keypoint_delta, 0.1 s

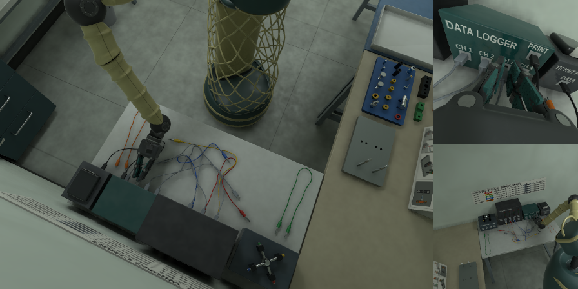R -303 1109 244, -38 33 -86, -92 0 40, 15. Base. Camera 1175, 2 95 32, 100 -2 0

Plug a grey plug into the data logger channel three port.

R500500500493500503507500497 B500500500
